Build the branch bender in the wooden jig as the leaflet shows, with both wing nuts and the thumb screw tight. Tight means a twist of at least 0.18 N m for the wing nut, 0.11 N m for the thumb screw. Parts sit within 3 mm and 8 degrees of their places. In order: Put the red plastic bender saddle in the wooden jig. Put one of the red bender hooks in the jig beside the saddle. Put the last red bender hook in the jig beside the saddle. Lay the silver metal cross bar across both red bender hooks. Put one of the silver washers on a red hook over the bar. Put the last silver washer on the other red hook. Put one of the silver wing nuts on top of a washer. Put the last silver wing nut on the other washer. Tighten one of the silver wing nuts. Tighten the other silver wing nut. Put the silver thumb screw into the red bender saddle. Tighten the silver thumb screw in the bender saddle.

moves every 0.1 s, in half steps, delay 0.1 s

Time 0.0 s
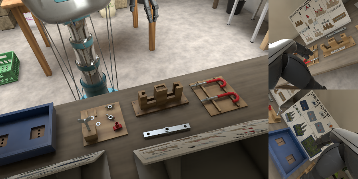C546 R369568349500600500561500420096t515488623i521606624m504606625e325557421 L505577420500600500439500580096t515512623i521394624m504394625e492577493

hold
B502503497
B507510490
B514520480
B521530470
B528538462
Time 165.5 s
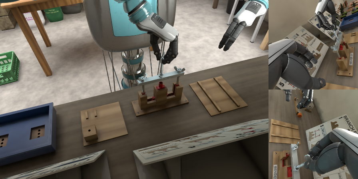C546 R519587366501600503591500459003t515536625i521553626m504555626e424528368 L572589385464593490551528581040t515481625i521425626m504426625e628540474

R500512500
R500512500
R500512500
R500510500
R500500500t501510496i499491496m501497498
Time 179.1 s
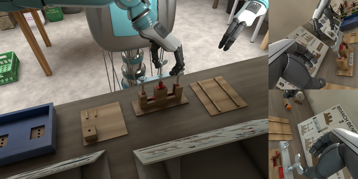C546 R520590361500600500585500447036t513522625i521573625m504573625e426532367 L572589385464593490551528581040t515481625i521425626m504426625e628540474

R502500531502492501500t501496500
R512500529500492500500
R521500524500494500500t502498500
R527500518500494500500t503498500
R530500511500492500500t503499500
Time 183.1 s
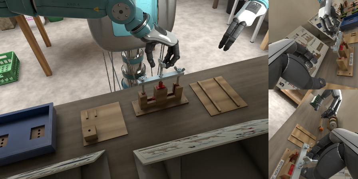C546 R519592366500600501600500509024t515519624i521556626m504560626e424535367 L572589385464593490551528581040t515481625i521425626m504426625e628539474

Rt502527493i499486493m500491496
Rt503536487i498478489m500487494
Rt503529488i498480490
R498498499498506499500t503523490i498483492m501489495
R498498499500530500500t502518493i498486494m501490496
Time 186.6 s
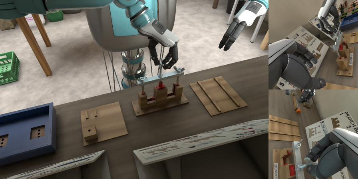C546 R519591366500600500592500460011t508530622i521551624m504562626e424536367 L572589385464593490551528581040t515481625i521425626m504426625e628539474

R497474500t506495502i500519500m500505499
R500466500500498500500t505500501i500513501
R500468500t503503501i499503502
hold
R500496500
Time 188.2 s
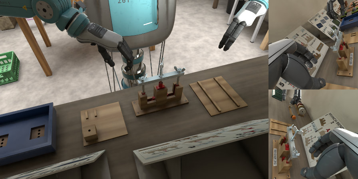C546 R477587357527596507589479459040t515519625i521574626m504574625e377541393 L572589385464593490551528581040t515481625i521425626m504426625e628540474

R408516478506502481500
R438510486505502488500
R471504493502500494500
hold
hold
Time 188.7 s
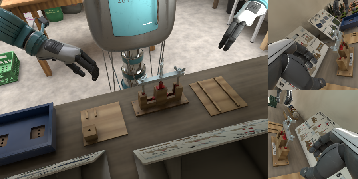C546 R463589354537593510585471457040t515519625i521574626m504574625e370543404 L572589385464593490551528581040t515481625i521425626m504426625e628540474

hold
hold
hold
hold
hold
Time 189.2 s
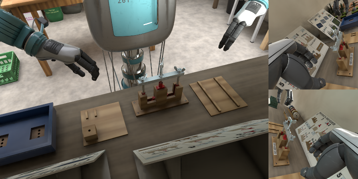C546 R463589354536593510586471457040t515519625i521574626m504574625e370543403 L572589385464593490551528581040t515481625i521425626m504426625e628540474

hold
hold
hold
hold
hold
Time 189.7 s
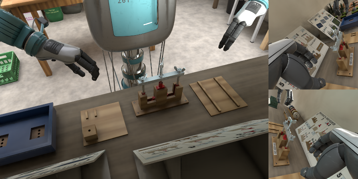C546 R463589354536593510586471457040t515519625i521574626m504574625e370543403 L572589385464593490551528581040t515481625i521425626m504426625e628540474

done
